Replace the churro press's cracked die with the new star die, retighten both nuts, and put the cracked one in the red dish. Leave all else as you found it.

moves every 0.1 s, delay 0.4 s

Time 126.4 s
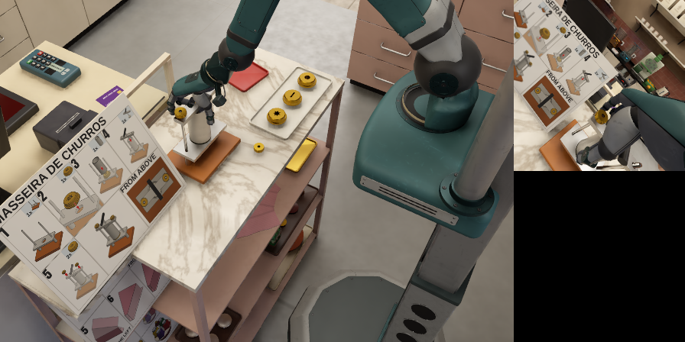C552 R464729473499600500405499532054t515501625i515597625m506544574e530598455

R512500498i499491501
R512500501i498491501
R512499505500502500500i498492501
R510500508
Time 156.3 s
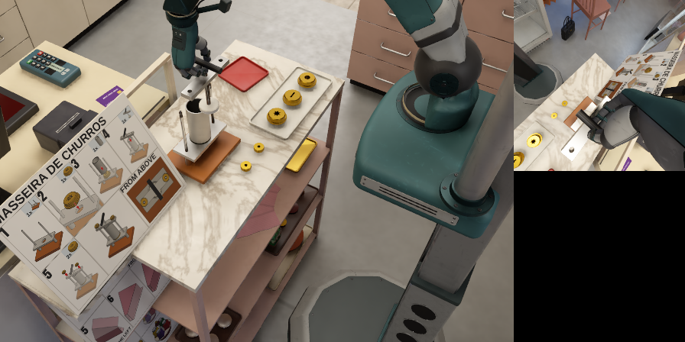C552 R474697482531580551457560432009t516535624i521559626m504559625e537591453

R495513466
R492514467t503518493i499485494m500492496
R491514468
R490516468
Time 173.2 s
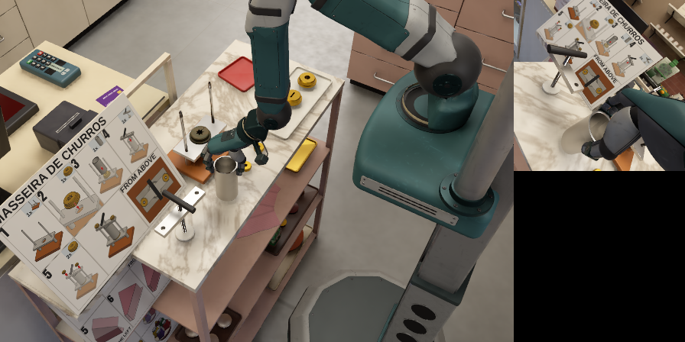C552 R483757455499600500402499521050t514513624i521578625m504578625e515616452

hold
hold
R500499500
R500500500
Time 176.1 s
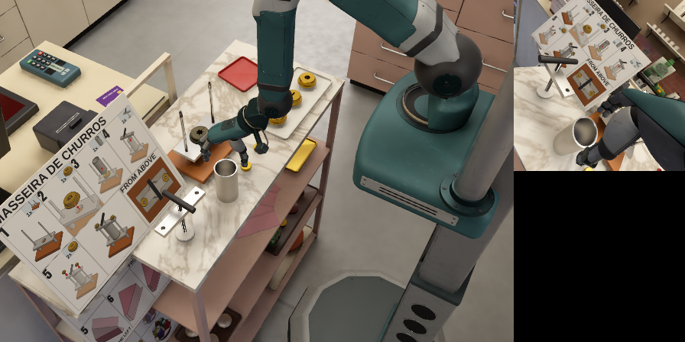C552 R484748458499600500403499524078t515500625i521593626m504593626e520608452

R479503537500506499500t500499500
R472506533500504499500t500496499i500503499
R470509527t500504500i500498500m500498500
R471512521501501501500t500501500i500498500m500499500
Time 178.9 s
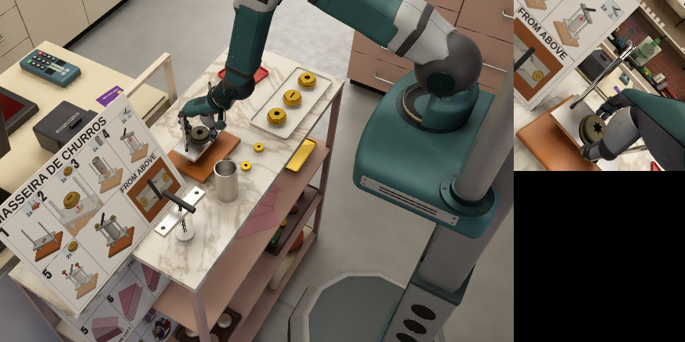C552 R465761489499600500409499542059t515510624i521583626m504583625e516625469

Rt500506500i500496500m500499500
Rt500507499i500495499m500498499
Rm500497499
Rt501507499i500495499
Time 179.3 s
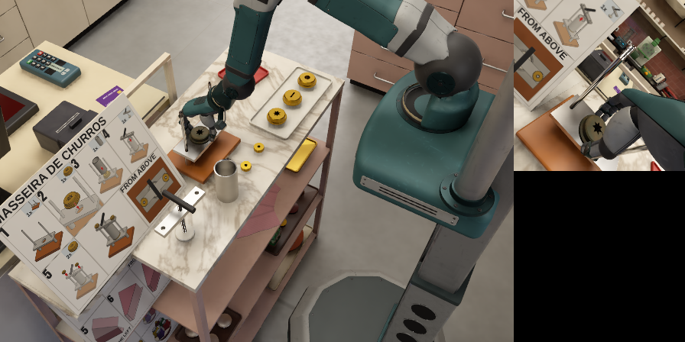C552 R465761489499600500409499542051t515513624i521580626m504580625e517625469

Ri500495500m500498500
Rt500506500m500498500
Rt500507500i500495500m500498500
R500500501t500508499m500497500
R500499501t501510499i500494499m500497500
R499496501t501511499i500493499m500496500
R499494500t501512499i500492499
R500491500t501513498i499491499m500495499
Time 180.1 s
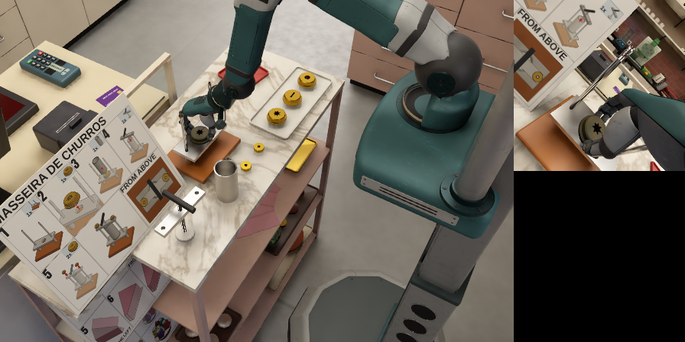C552 R465761489499600500409499542045t515516624i521576625m504577625e517624469

R500489500t501515498i499490499m500495499
R500489500t501516497i499489498m500494499
R500489500
R500490500t501518496i500487497
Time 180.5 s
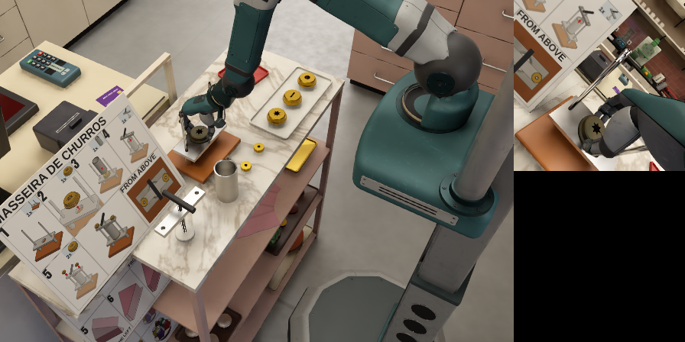C552 R464760489499600500409499542043t515518624i521575625m504575625e517623469

R500492500t501519496m501494498
R500496500t501520496i499487497m501493498
R500498500t501521495i499486497
Rt501523495
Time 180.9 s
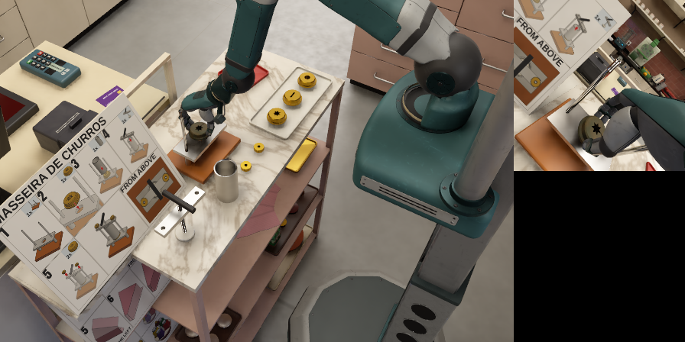C552 R464756489499600500409499542042t515518625i521575626m504575625e518620468

hold
hold
R508498497
R516497493
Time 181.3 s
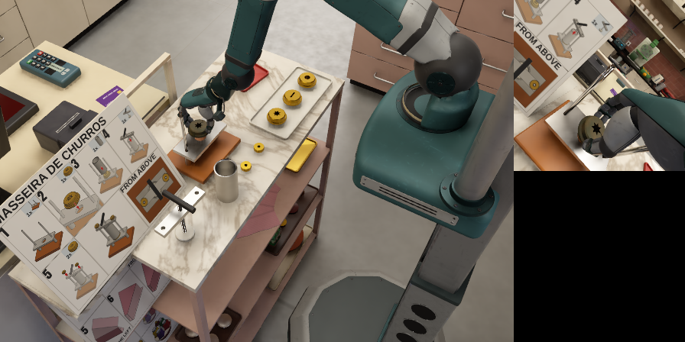C552 R464754489499600500409499542041t515518624i521574625m504575625e519618468

R523496490
R526497489
R531497491499502500500
R534497495499503500500
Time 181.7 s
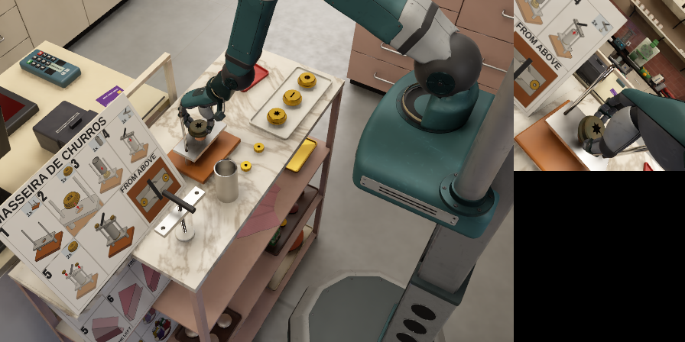C552 R465754489499600500409499542041t515518624i521574625m504575625e519618468

R530498504500504499500
R524499515500505499500
R521499527500508500500
R522499536500511500500t503522495
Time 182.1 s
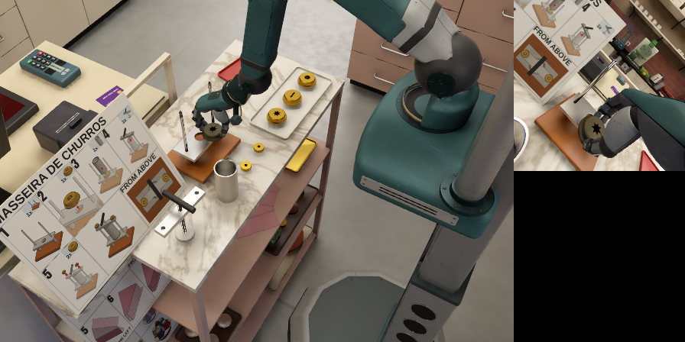C552 R476753485499600500410499543041t515518624i521574625m504575625e521614468

R523499541500512500500
R522499544500511500500
R518500544500510499500
R513502545500510500500
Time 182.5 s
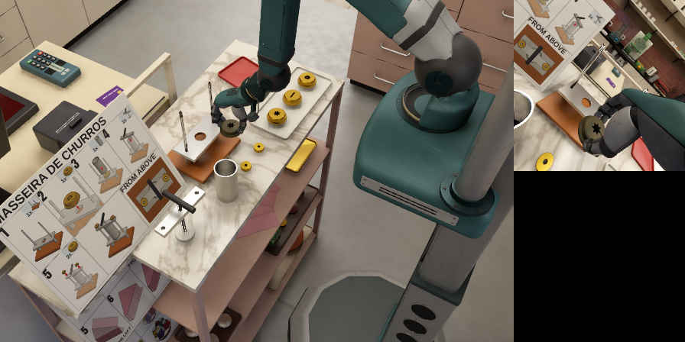C552 R486753490499600500413499550041t515518624i521574625m504575625e525613472

R507503547500509500500
R503503548500508500500
R501503548500507500500
R501503547501507500500
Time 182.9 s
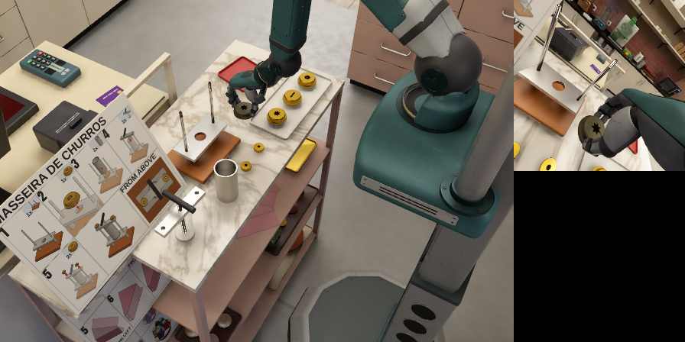C552 R494753506500600500422500563041t516518624i521574625m504575625e531613482

R500505547501506500500
R498506547501506500500
R497507548500506500500
R496507547500505500500
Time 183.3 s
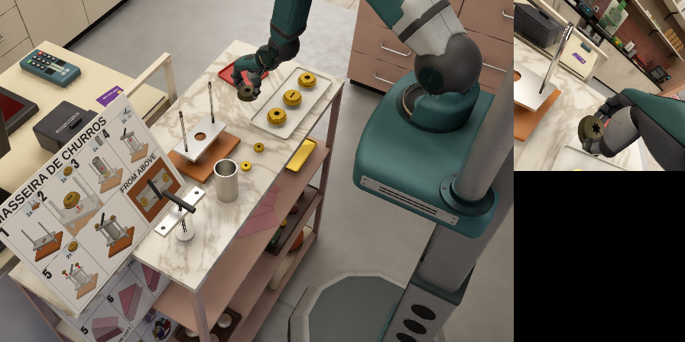C552 R496754525500600500431500572041t516518624i521574625m504575625e536617490

R496509544501504500500
R496510539501503500500
R495511533501503501500
R496511527
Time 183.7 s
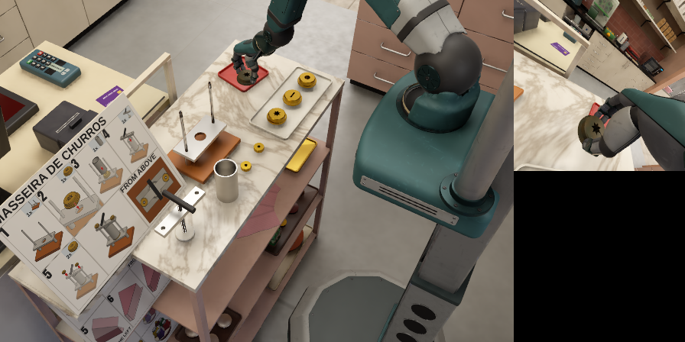C552 R495757544500600499437500578041t516518624i521574625m504575625e538624497

R498514521501502500500
R499517516
R500520511500501500500
R500520507
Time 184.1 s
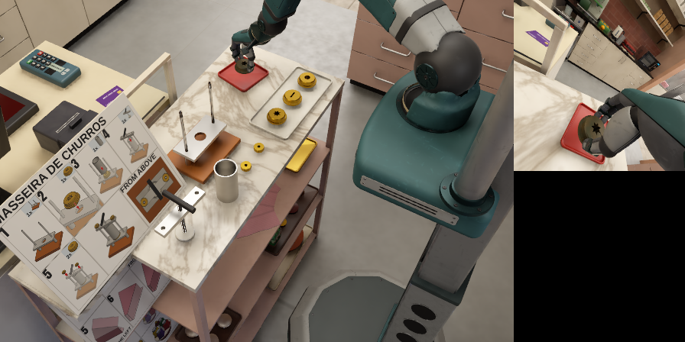C552 R493762561500600500441500581041t516518624i521574625m504575625e540634502

R500515503t501522495m500493498
R500509501
R500505500
R500504500
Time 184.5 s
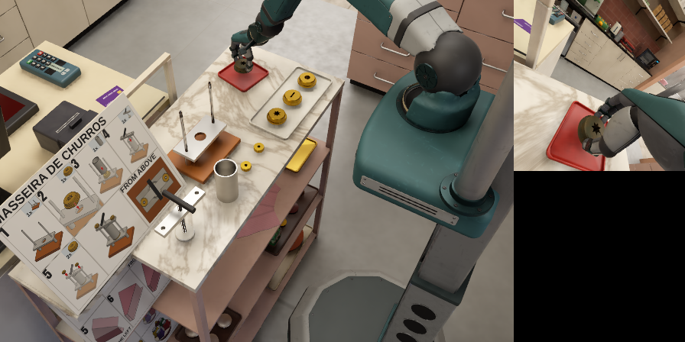C552 R492769568500600500443500582041t516518624i521574625m504575625e540644505

hold
hold
R500502500
R500503500
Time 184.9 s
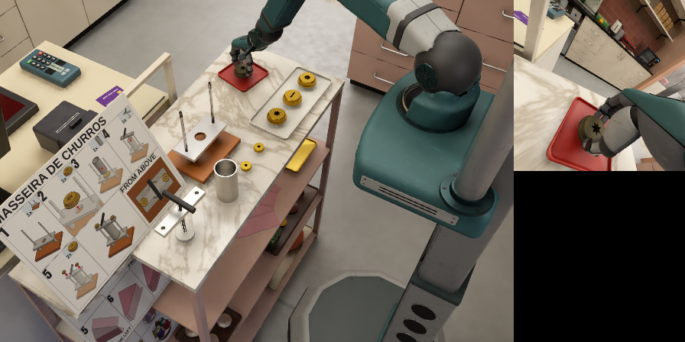C552 R492774569500600500443500582041t516518624i521574625m504574625e540649506

R500504500
R500505500
hold
hold
R500506499t500512498i499493499m500497499
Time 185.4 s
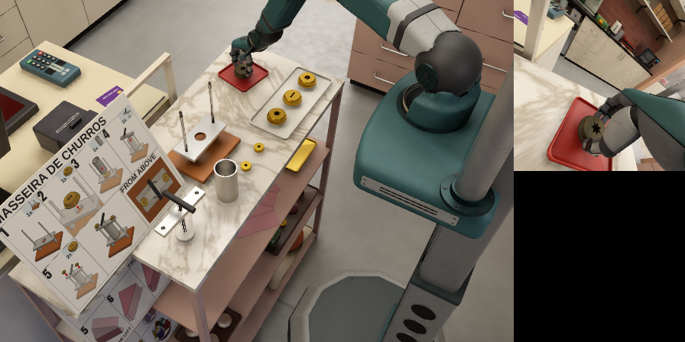C552 R492774569500600500443500582041t516518624i521574625m504574625e539649506

Rt500501500i500500501m500500501
Rt500498500i500502500m500502500
Rt500496500i500504500m500505501
Rt500491500i500511500m500512501
Rt500490500i500513500m500516502
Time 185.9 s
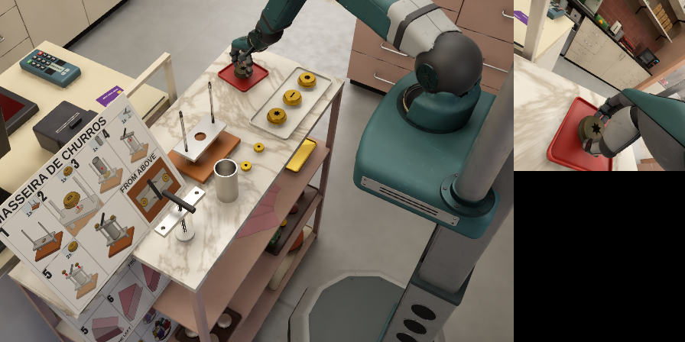C552 R491774569500600501443499582042t515517624i521574625m504574624e539650506

Rt500491500i500509500m500516502
Rt500498500i500502500m500505501
R500499500t500501500m500499500
Rm500496500
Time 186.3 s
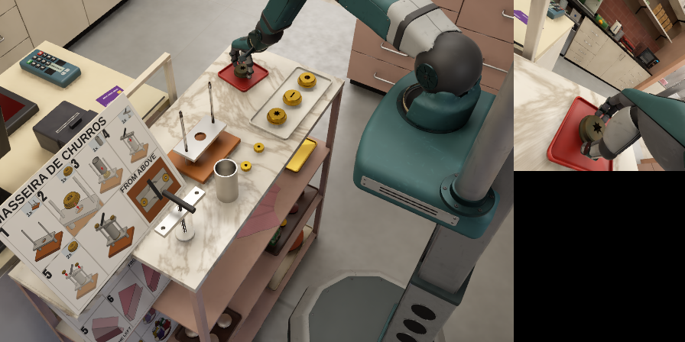C552 R492775569500600500443500582055t515510625i521582626m504580625e539650506

Rt500502500
hold
R500497500t500499500i500501500m500501500
R501491499t500499500
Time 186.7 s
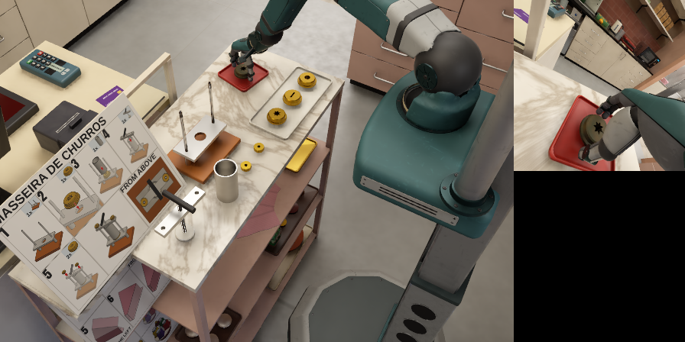C552 R492776569500600500443500582066t515506625i521587626m504588626e539651506

R501490499
hold
hold
hold
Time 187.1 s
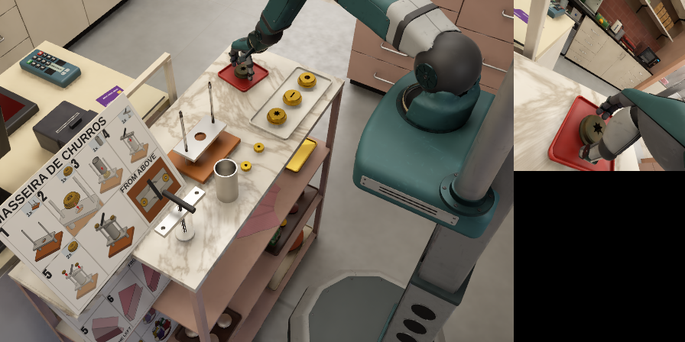C552 R491775569500600500443500582065t515507625i521587626m504587626e539650506

hold
R501490498t500499500i500501500
R503481496
R505479492
R508483488
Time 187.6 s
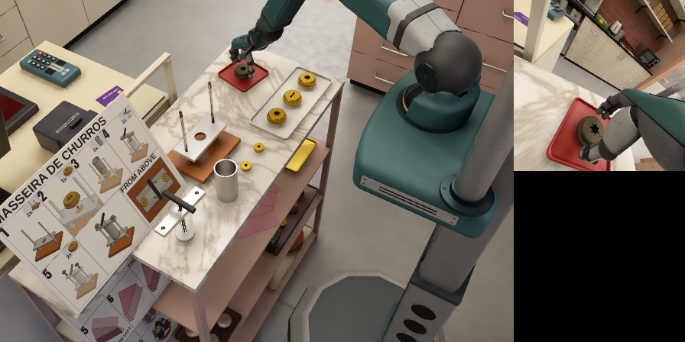C552 R492773569500600500443500582066t515506625i521587626m504588626e540648506

R511487482
R514489476
R517490469500499500500
R519490465
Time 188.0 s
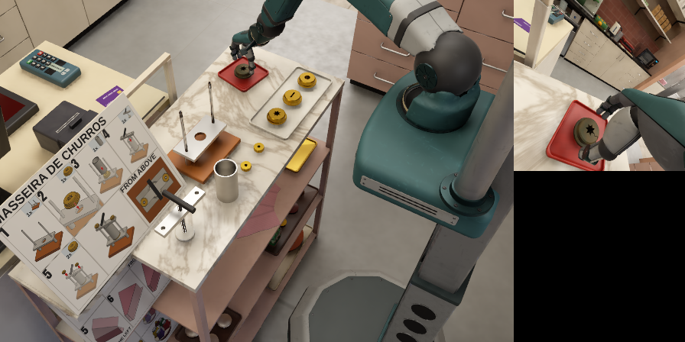C552 R493767567500600500443500582067t515506625i521588626m504588626e540641505

R520492462500499500500
R521496460
R519499461499498499500
R517501462499498499500
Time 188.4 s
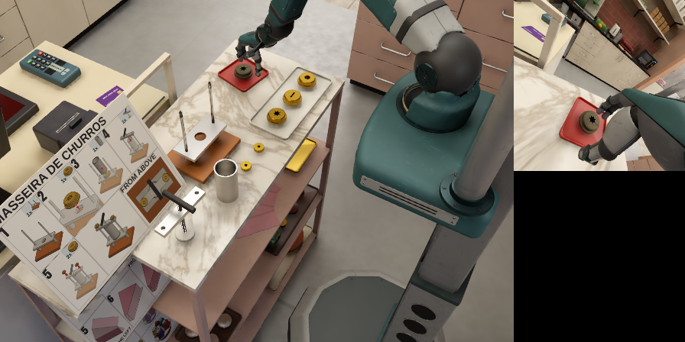C552 R498762558500600501443499582067t515506625i521588626m504588626e541631503

R515504464499498500500
R515507466
R514509470500498500500
R513511473
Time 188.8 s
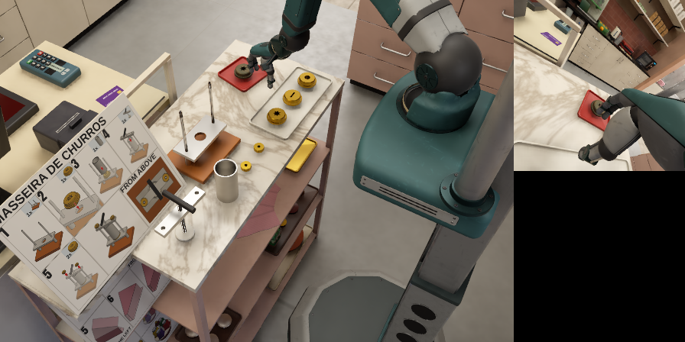C552 R507760542499600501441499581067t515506625i521588626m504588626e542623499

R510510477
R508509481499499500500
R504506488
hold
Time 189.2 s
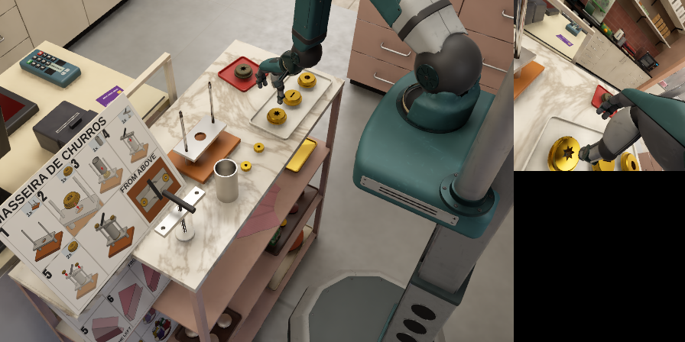C552 R513762528499600501440499580067t515506625i521588626m504588626e541622498

hold
hold
R500504500
R500510500i500501500
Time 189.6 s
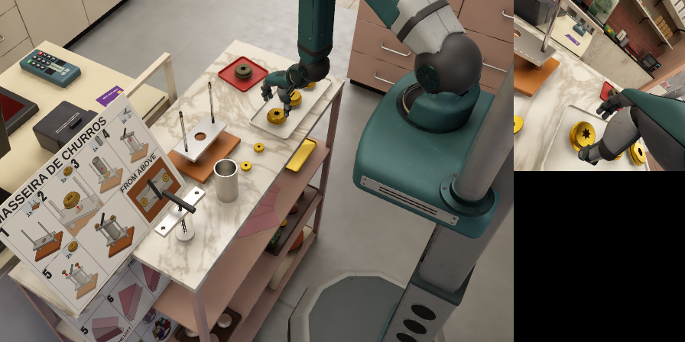C552 R516766520499600500438500579067t515506625i521588626m504588626e539625498

R500515500i500500499
R500516500i500501500
R500515500t500506500i500497500m500498499
R500513499t500501500i500499500m501500500
R500508499
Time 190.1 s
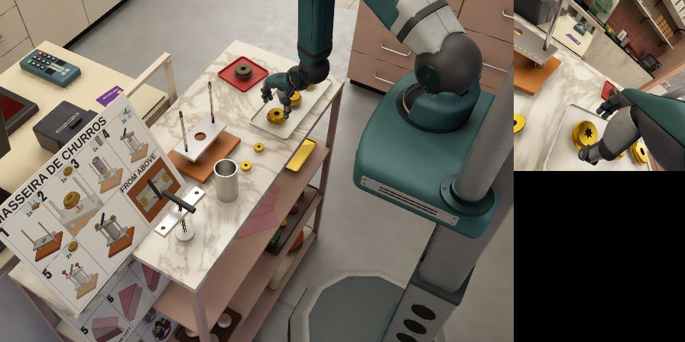C552 R516768520499600500438500579067t515506625i521588626m504588626e538627499

Rm500501500
R500500500
R500500500t500504500i500495500m500495500
Rm500495500
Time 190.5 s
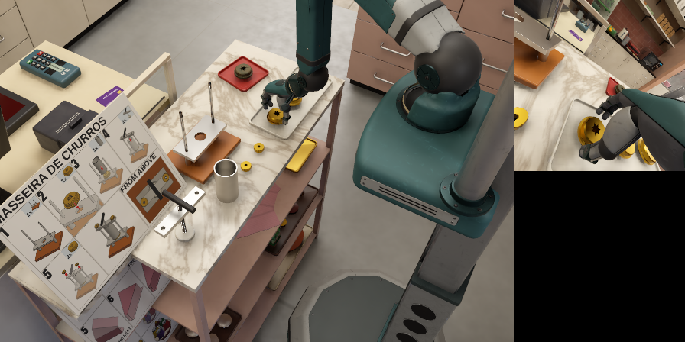C552 R516774520500600500438500579063t515509625i521587626m504587625e537633500

Rt500504500i500495500m500495500
Rt500504500i500495500m500495500
Rt500504500i500495500m500495500
Rt500504500i500495500m500495500
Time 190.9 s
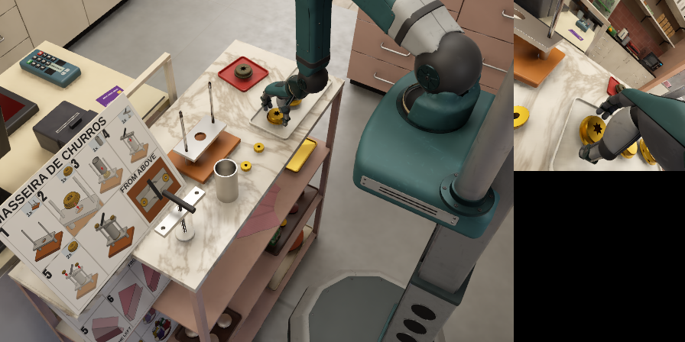C552 R516775520499600500438500579061t515508625i521585625m504585625e537634500

Rt500504500i500495500m500495500
Rt500504500i500495500m500501500
Rt500504500i500501500m500501500
Rt500507499i500496499m500497499
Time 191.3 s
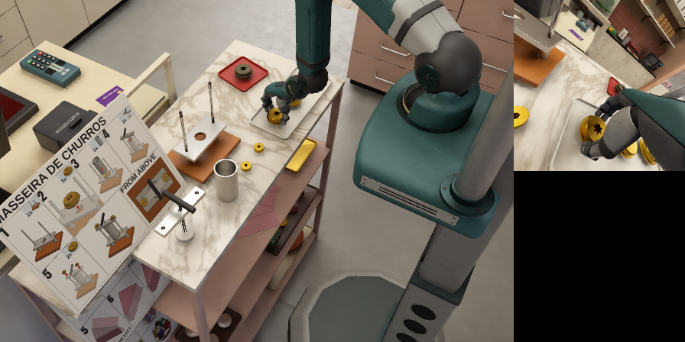C552 R516775520499600500438500579051t515513625i521579625m504579625e537634500

Rt501514498i499490499m500493499
Rt501520496i499485497m500491498
hold
Rt501521496i499485497m500491498
R500498500
R500495500
R500491500i500486497
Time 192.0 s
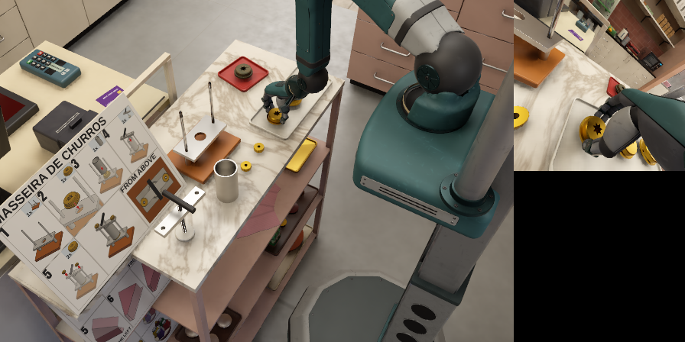C552 R516775520499600500438499579043t515518624i521575625m504577625e537634500

R500486500
R498482499500499500500
R496478497500498500500
R494477494500497500500
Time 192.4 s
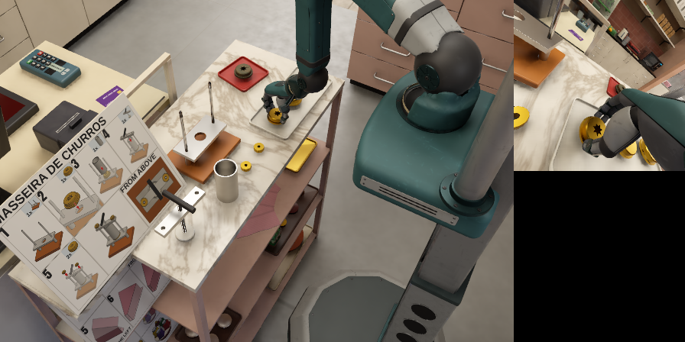C552 R516774520499600500438500579043t515517625i521574625m504576625e537633500

R492478490500496500500
R488480485500495500500
R483481480500493500500
R479482474500491500500
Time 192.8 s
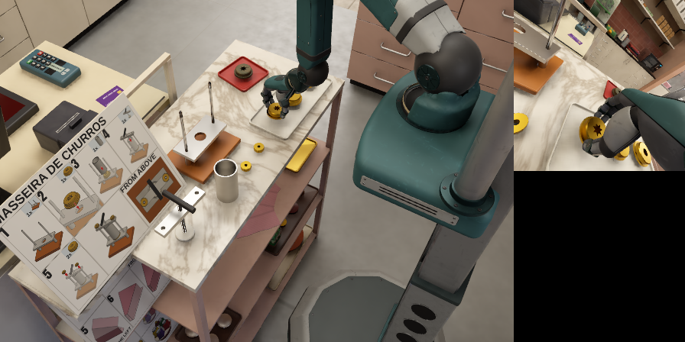C552 R515768519500600500437500578042t515517625i522574625m504576625e538627498

R477485470500490500500
R475487468500490500500
R474489467500489500500
R472490465500489500500
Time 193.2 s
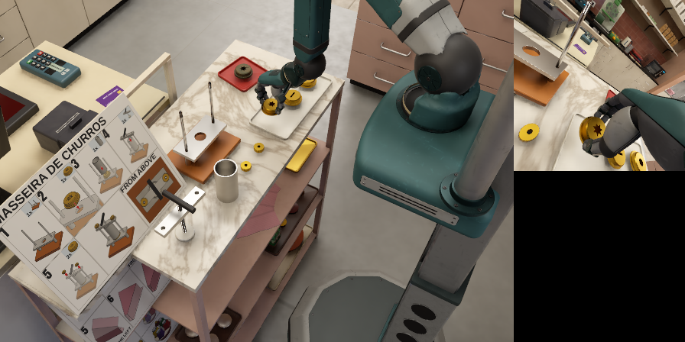C552 R511759514500600500432499573042t515517625i522574625m504576625e536619492

R470492465499489500500
R469493466499489500500
R469494469500489500500
R468496476500491501500
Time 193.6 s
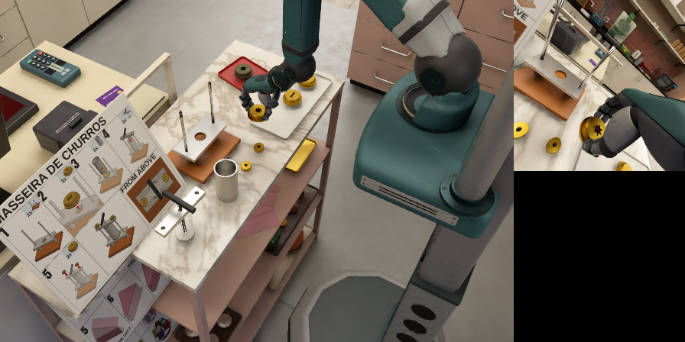C552 R501754502500600501422500563042t515517625i522574625m504576625e531613482

R467498484500493501500
R465500493500495500500
R465500500500497500500
R469502506
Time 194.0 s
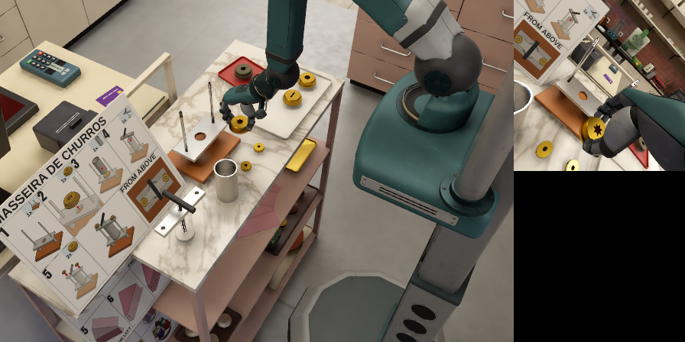C552 R489751489500600500413500550042t515517625i522574625m504576625e526611472

R474503510
R478505511t503521495
R482505510
R490503506
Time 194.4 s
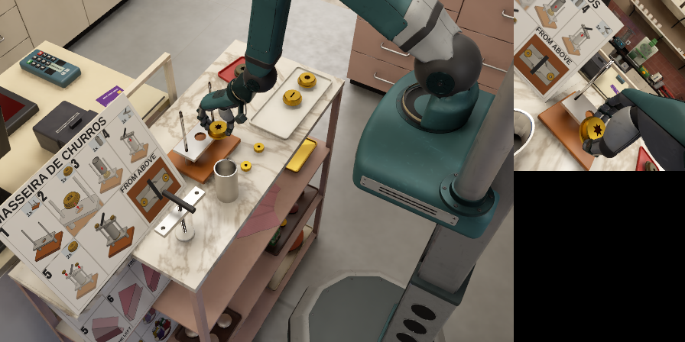C552 R475752485500600500410500543042t515517625i522573625m504576625e522613467

R497501502
R500499500
hold
hold
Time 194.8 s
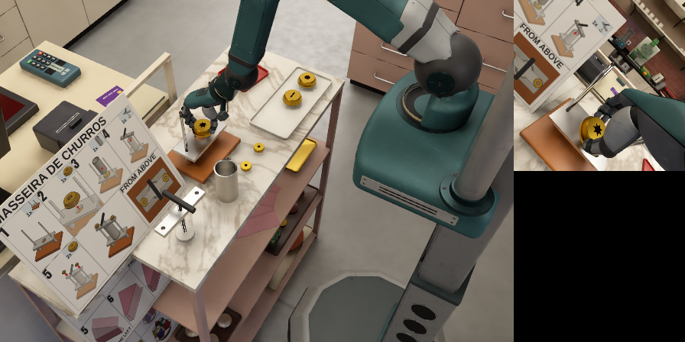C552 R466754489500600500410500543042t516518624i522574625m504576625e520618468

R499502499500500500500
R498504497500499500500
R498505497
R499505499
